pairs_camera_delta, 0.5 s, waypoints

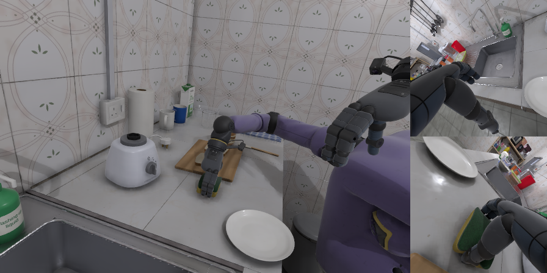R 18 160 760, -19 91 38, -28 32 -91, 72, tips 15 -4 105, 26 84 106, 7 84 106. L 232 22 356, -12 93 36, 89 -7 46, 83, tips 17 11 104, 26 -92 107, 7 -92 107. Camera 436, 12 -92 -36

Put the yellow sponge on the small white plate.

R: position x=+29 y=+10 z=-9 rotation rx=+0.0 ry=+0.1 rz=-0.3 grip=-15 thumb thumb_x=+2 thumb_y=+6 thumb_z=+1 index index_x=+0 index_y=-4 index_z=+1 middle middle_x=+0 middle_y=-4 middle_z=+1 | L: position x=+0 y=+0 z=+0 rotation rx=+0.0 ry=+0.0 rz=+0.1
